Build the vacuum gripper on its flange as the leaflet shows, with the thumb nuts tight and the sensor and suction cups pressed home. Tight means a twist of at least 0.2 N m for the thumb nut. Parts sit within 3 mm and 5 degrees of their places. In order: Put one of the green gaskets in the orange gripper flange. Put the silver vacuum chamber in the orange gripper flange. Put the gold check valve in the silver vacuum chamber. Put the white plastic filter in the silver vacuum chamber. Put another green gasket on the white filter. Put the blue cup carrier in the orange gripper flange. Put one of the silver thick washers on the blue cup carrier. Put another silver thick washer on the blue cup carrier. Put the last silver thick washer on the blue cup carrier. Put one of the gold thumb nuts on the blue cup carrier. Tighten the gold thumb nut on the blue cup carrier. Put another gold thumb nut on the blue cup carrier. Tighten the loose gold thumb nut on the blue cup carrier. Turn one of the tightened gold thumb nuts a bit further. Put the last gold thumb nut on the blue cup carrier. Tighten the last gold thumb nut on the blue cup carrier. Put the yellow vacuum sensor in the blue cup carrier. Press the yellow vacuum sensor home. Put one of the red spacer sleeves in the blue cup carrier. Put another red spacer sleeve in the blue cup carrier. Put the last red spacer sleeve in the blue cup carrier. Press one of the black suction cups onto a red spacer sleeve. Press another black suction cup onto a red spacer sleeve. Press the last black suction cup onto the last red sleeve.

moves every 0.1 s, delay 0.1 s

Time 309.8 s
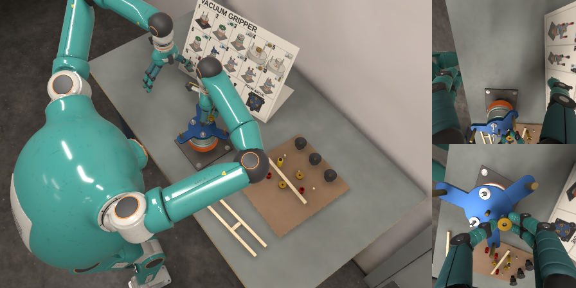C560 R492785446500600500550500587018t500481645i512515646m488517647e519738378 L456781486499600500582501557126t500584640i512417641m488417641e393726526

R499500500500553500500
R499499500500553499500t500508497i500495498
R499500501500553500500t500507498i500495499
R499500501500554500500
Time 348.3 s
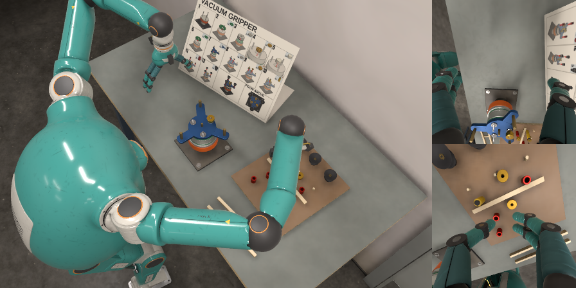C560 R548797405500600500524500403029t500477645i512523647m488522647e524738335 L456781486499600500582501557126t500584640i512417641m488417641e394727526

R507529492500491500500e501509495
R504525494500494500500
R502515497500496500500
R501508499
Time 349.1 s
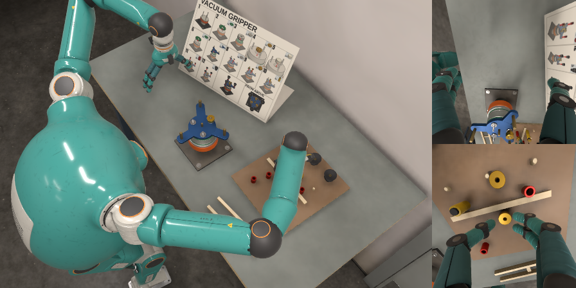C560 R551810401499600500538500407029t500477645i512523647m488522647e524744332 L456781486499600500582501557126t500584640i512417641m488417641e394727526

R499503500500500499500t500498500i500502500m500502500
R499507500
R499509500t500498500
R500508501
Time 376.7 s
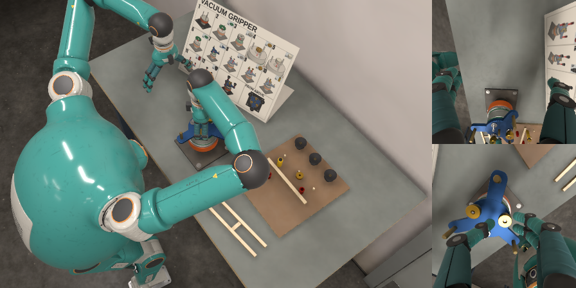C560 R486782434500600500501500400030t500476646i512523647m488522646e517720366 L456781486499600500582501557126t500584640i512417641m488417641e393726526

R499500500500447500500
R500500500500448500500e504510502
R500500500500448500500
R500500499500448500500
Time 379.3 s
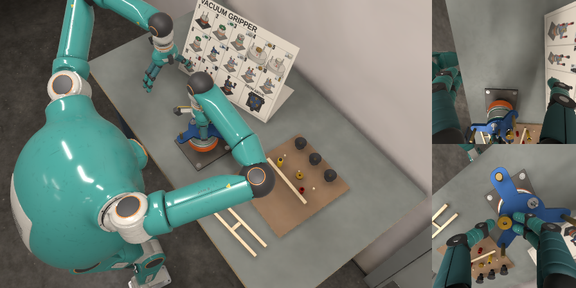C560 R487784433500600500488500599030t500476646i512523647m488522646e523740369 L456781486499600500582501557126t500584640i512417641m488417641e393725526

Rt500506500i500495500m500496500
Rt500506500i500495500m500496500
Rt500501499i500495500m500496500
Rt500500499i500499500m500496500
Rt500506498i500497499m500498499
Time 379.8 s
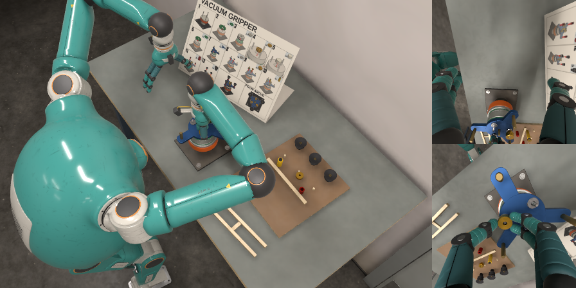C560 R487784433500600500488500599019t500481646i512518647m488518647e523740369 L456781486499600500582501557126t500584640i512417641m488417641e393725526

Rt500511496i500495497m500496498
Rt500514495i500492497m500494497
Rm500493497
R500500500500507500500t500512496
R500500500500519500500i500492497m500493498
R500499501500533500500
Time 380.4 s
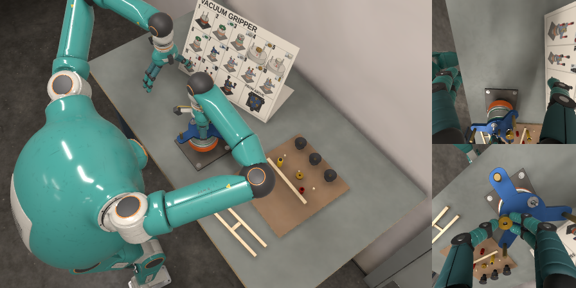C560 R487784433500600500496500600017t500483645i512517646m488517646e523740369 L456781486499600500582501557126t500584640i512417641m488417641e393725526

R500499501500545500500e499490499
R500500501500551500500
R500499501500552500500
R500499501500552500500
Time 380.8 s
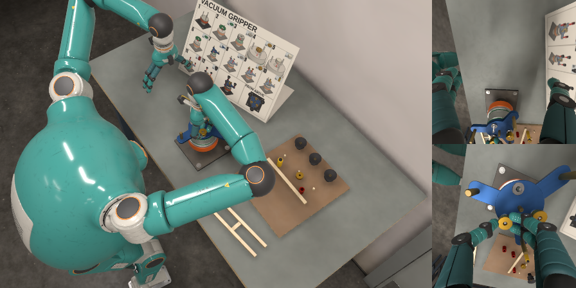C560 R486784433500600500558500581017t500483646i512517646m488517646e522737368 L456781486499600500582501557126t500584640i512417641m488417641e394727526

R500500501500553500500e497488498
R500500501500553500500
R501500501500553500500
R501500501500553500500
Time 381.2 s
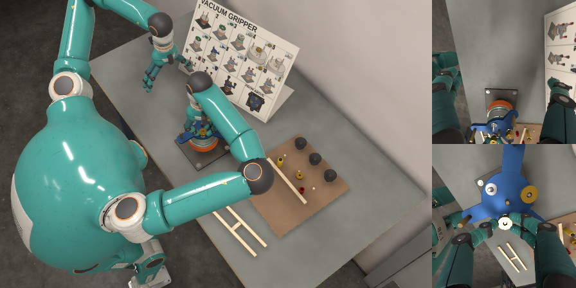C560 R486784433500600500596500526017t500483646i512517646m488517646e521733368 L456781486499600500582501557126t500584640i512417641m488417641e394727526

R501500501500552500500e496487498
R501500501500553500500
R501500500500553500500
R502500500500553500500
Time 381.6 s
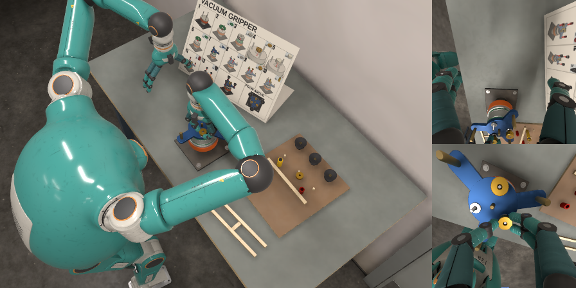C560 R486784433499600500582500442017t500483646i512517646m488517646e520728367 L456781486499600500582501557126t500584640i512417641m488417641e393726526

R502500500500552500500e496488498
R501500500500552500500 Le500501500
R501500500500553500500e495487498
R501500499499553500500
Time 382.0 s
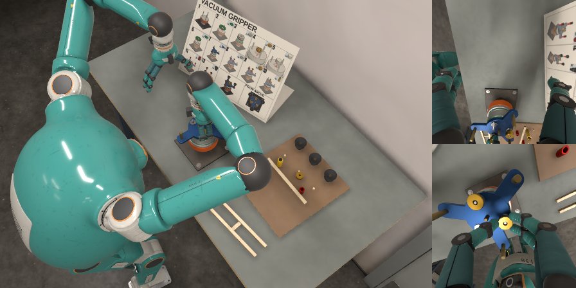C560 R486784434500600501527501404017t500483646i512517646m488517646e519724366 L456781486500600500582501557126t500584640i512417641m488417641e393725526

R501499499499553500500
R501500499500553500500
R501499499500553500500e493486498
R500499499500552500500
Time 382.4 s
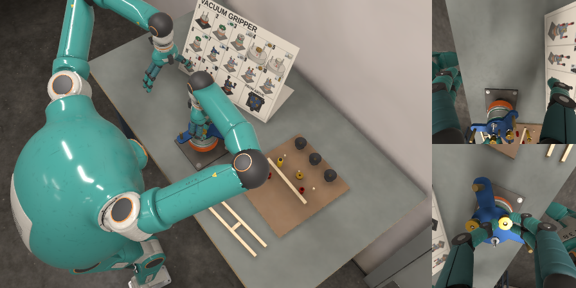C560 R487784434500600500443500418017t500483646i512516646m488517646e517719365 L456781486499600500582501557126t500584640i512417641m488417641e393725526

R500499499500553500500
R500499499500553500500
R500500499500553500500e492485499
R500499499500552500500
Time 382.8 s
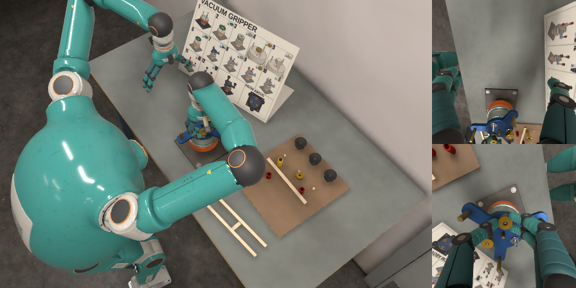C560 R487784434500600501402500482017t500483646i512517646m488517646e514714365 L456781486499600500582501557126t500584640i512417641m488417641e393726526

R499499499500552500500i500493498m500492497
R499500500500548500500
R500499500500540500500
R500499500500527500500
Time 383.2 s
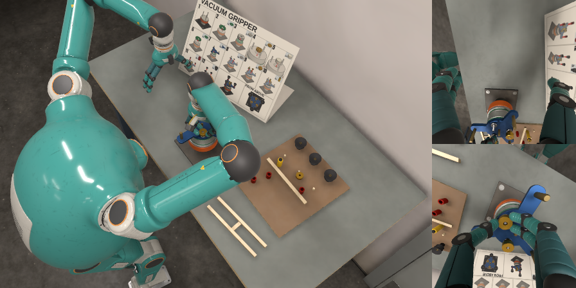C560 R487785433500600500415500552017t500483646i512517646m488517646e510708364 L456781486499600500582501557126t500584640i512417641m488417641e393725526

R500500500500512500500
hold
hold
Rt500508497i500494499m500494498
Rt500503499i500498499m500498499
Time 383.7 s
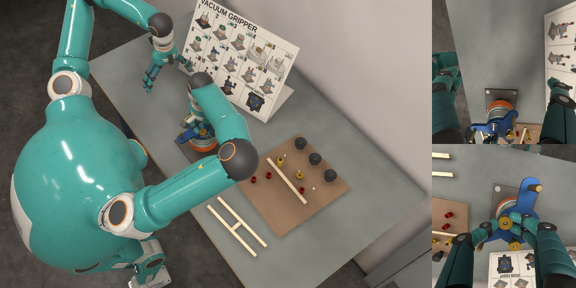C560 R487785433500600500425500566017t500483646i512517646m488517646e509706364 L456781486499600500582501557126t500584640i512417641m488417641e393725526

Rt500499500i500501500m500501500
Rt500498500i500502500m500502500
Rt500497500i500503500m500503500
Rt500496500i500504500m500504500
Rt500495500i500505500m500504500
Ri500503500m500502500
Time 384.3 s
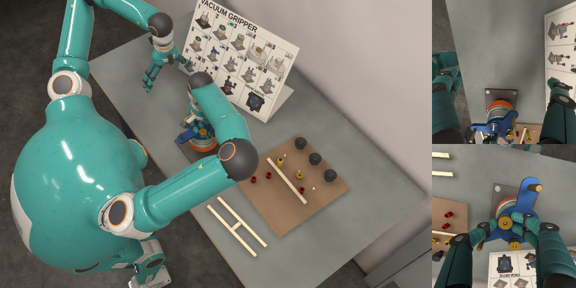C560 R487784433500600500425500566025t500479646i512521646m488521646e509706364 L456781486499600500582501557126t500584640i512417641m488417641e393725526

hold
hold
R500499500
R500497500
R500496500
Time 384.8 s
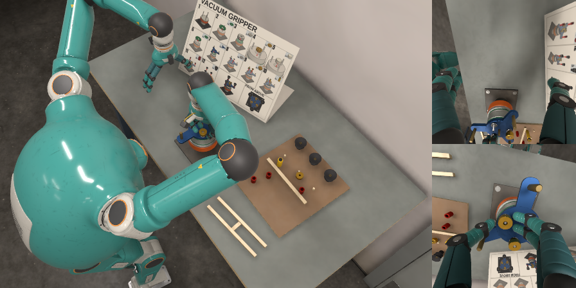C560 R487784433500600500425500566030t500476646i512523647m488523646e509706364 L456781486499600500582501557126t500584640i512417641m488417641e393725526

R500496500e497496499
R500496501500498500500
R500497501500487501500
R500499500500474501500
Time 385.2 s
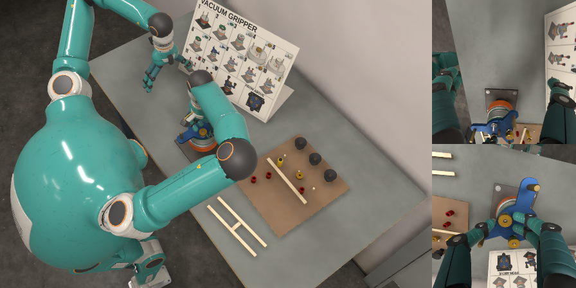C560 R487782433500600500423500563030t500476646i512523647m488523646e509705364 L456781486499600500582501557126t500584640i512417641m488417641e393726526

R501500500500461500500
R500500500500452500500
R500500501500449500500
R500500501500448500500e506511501
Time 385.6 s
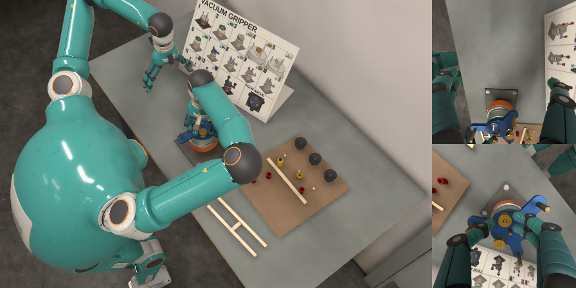C560 R487782433500600500401500517030t500476646i512523647m488523646e512710364 L456781486499600500582501557126t500584640i512417641m488417641e393726526

R500500501500448500500
R500500501500447500500
R500500500501448500500
R499501500500448500500e505510501
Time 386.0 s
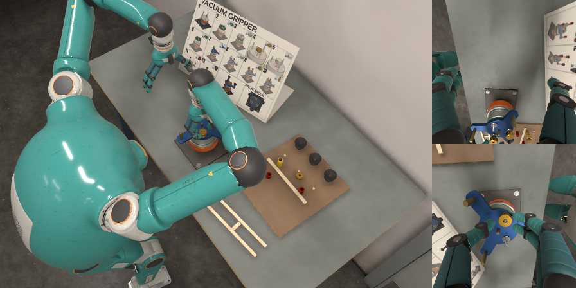C560 R487782434499600500418500443030t500476646i512523647m488523646e515715365 L456781486499600500582501557126t500584640i512417641m488417641e393726526

R499500500500447500500
R499500501500447500500
R499500500500448500500
R499501500500448500500e504509502
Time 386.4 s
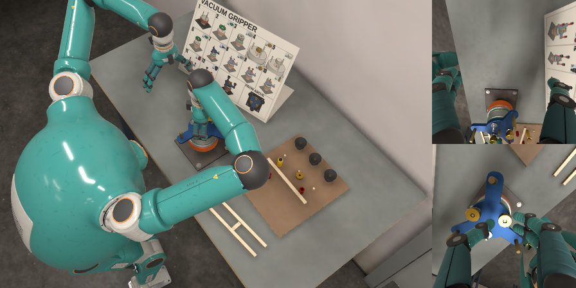C560 R486782434499600500492500400030t500476646i512523647m488523646e517721365 L456781486499600500582501557126t500584640i512417641m488417641e394727526

R499500500500448500500
R499500500500447500500
R500501500500447500500
R500500500501447500500e504510501
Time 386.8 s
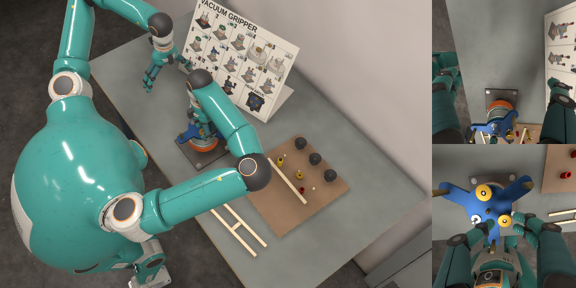C560 R486782434500600499564500423030t500476646i512523647m488523646e519725367 L456781486499600500582501557126t500584640i512417641m488417641e393726526

R500500499500447500500
R500500499500448500500
R500500499500447500500e503510502
R499500499500447500500
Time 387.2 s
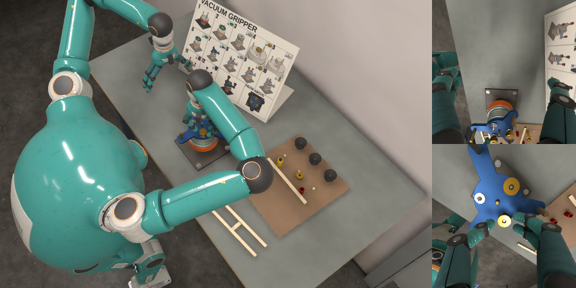C560 R486782433500600500600500491030t500476646i512523647m488523646e521730367 L456781486499600500582501557126t500584640i512417641m488417641e393726526

R500500499500448500500
R500499500500448500500e502508502
R500501500500447500500
R500500500500447500500
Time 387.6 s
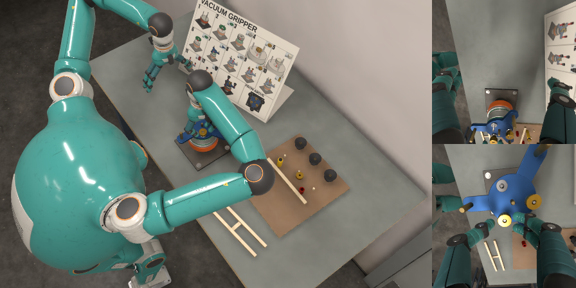C560 R486782433500600500577500563030t500476646i512523647m488523646e522734368 L456781486499600500582501557126t500584640i512417641m488417641e394727526

R501500500500448500500e501509502
R501500500500449500500
R501500500500456500500
R501503499499466500500
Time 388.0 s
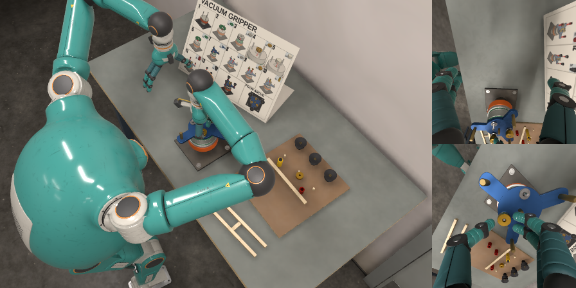C560 R487782433500600500513500599030t500476646i512523647m488523646e522738369 L456781486499600500582501557126t500584640i512417641m488417641e393725526

R501502500500481500500
R500504500500494500500
R499504500500499500500
R499503500
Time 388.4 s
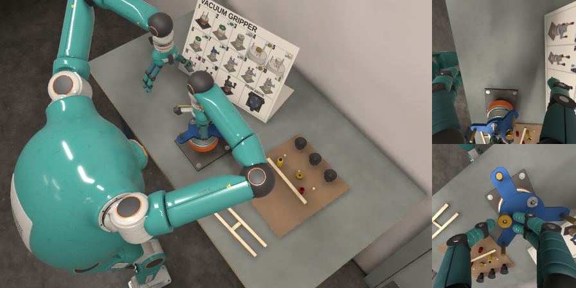C560 R487784433500600500488500599030t500476646i512523647m488523646e523741370 L456781486499600500582501557126t500584640i512417641m488417641e393726526

R500502500
hold
hold
Rt500506499i500496500m500496500
Ri500495500m500495500
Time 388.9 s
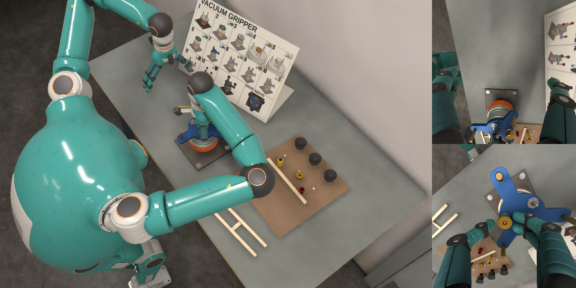C560 R487784433500600500488500599030t500476646i512523647m488523646e523742370 L456781486499600500582501557126t500584640i512417641m488417641e393726526

Rt500506500
Rt500505500i500495500m500495500
Rt500499500i500495500m500495500
Rt500499500i500499500m500498500
Rt500505498i500497499m500498499
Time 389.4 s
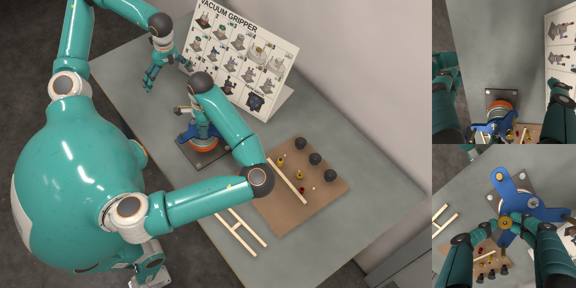C560 R487784433500600500489500599020t500480646i512518647m488517647e523742370 L456781486499600500582501557126t500584640i512417641m488417641e393726526

Rt500511497i500495498m500496498
Rt500514495i500492497m500493497
Rt500512496
Ri500492497m500492497
hold
R500500500500502500500
R500500500500513500500
R500500500500526500500
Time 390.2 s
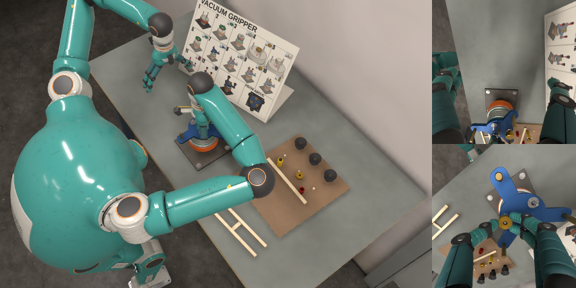C560 R487784433500600500490500599017t500483645i512517646m488517646e523742369 L456781486499600500582501557126t500584640i512417641m488417641e393726526

R500500501500539500500e499490498
R500500501500548500500
R500500501500552500500
R500500501500553500500
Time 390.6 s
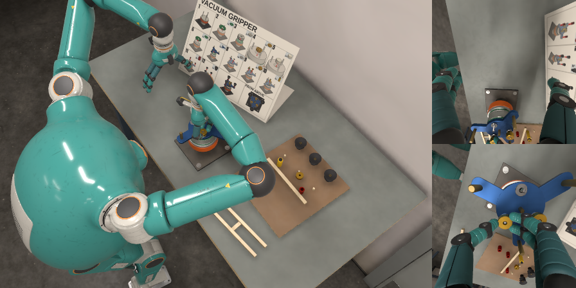C560 R487784433500600500550500586017t500483645i512517646m488516646e523739369 L456781486499600500582501557126t500584640i512417641m488417641e394727526

R500500501500552500500
R500500501500552500500e497488498
R500500501500553500500
R501500501500554499500
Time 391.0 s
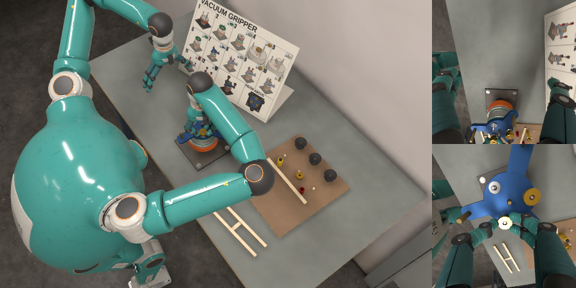C560 R486784433500600500596501526017t500483646i512517646m488516646e522735368 L456781486499600500582501557126t500584640i512417641m488417641e393726526

R501500501500553500500
R501500501500552500500e497488498
R501500501500552500500
R501500501500552500500
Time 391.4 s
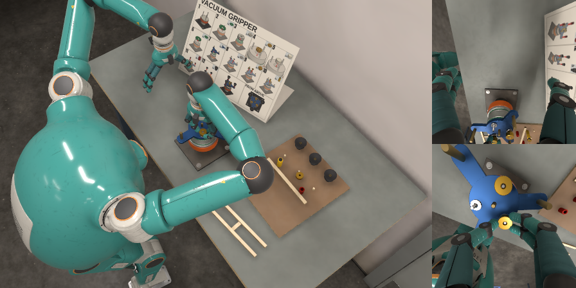C560 R486785433499600500587500450017t500483646i512517646m488516646e521730367 L456781486499600500582501557126t500584640i512417641m488417641e393726526

R502500501500552500500
R502500501500553500500
R502500500500553500500e495486498
R502500500499553500500 Le499498500
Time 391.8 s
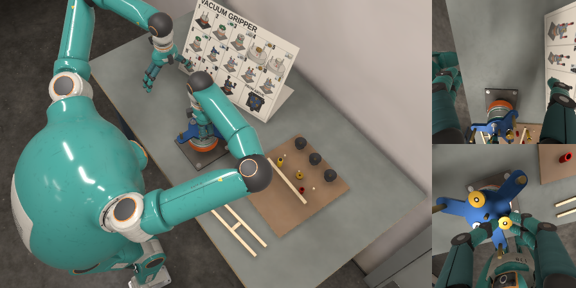C560 R486785434499600500527501404017t500483645i512517646m488517646e519726366 L456781486499600500582501557126t500584640i512417641m488417641e394727526

R501500500499553500500e495487499
R501501499500552500500 Le501504501
R501500499500553499500e494486497
R501500499500553500500
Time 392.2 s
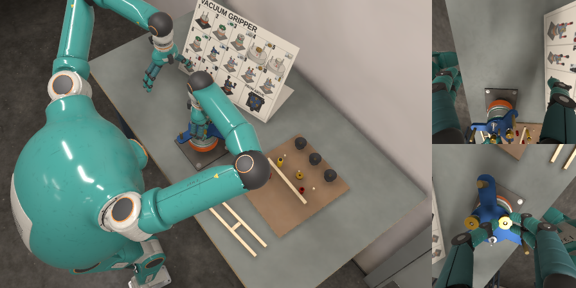C560 R486784434500600500460500408017t500483645i512517646m488517646e517721366 L456781486499600500582501557126t500584640i512417641m488417641e393725526

R501500499499553500500
R501500499500552500500
R500500499500553500500t500510496i500494498m500493498e493486498
R500500499500552500500t500511496i500493498m500492498
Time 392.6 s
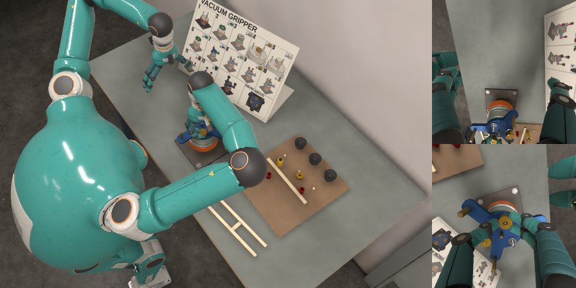C560 R487784434500600500404500473017t500483645i512517646m488517646e515716365 L456781486499600500582501557126t500584640i512417641m488417641e393727526

R500500499500552500500
R500500499500551500500
R500500500500544500500e492487500
R500500500500535500500
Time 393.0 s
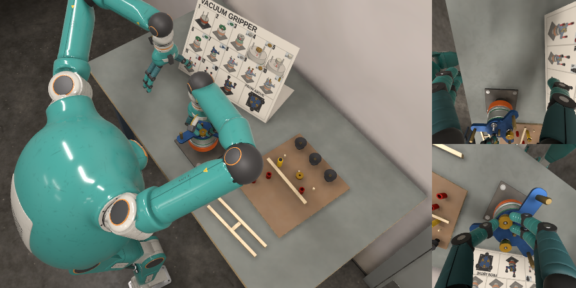C560 R487784433500600500411500546017t500483645i512517646m488517646e512711364 L456781486499600500582501557126t500584640i512417641m488417641e393726526

R500500500500520500500
hold
hold
hold
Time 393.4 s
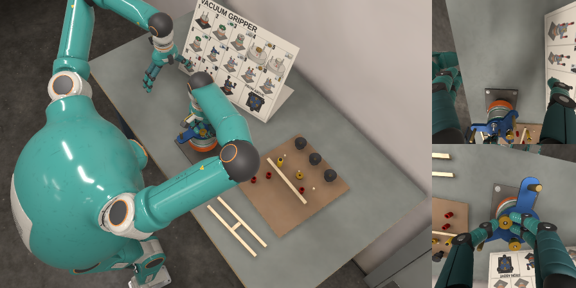C560 R487784433500600500425500566017t500483645i512517646m488517646e510708364 L456781486499600500582501557126t500584640i512417641m488417641e393726526

Rt500508497i500494498m500494498
Rt500503499i500498499m500498499
Rt500499500i500501500m500501500
Rt500498500i500502500m500502500
Rt500497500i500503500m500503500
Rt500496500i500504500m500504500
Rt500495500i500505500m500505500
Ri500503500m500503500
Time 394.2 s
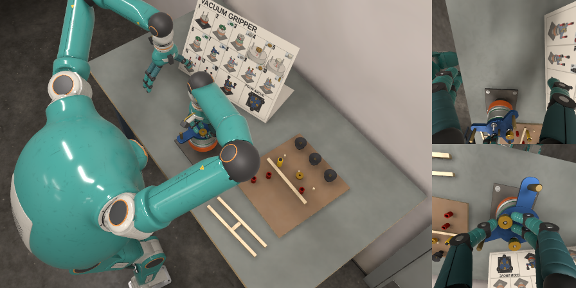C560 R487784433500600500425500566024t500479646i512521646m488520647e510708364 L456781486499600500582501557126t500584640i512417641m488417641e393726526

Ri500501500
hold
hold
R499498500
R499496500
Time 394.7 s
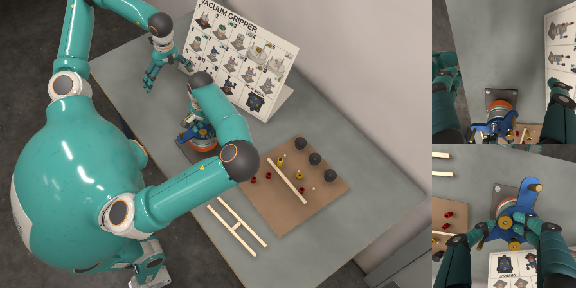C560 R487784433500600500425500566030t500476646i512523646m488523647e510708364 L456781486499600500582501557126t500584640i512417641m488417641e393726526

R500495500
R501496500500498500500
R501498500500488500500
R501499500500475500500
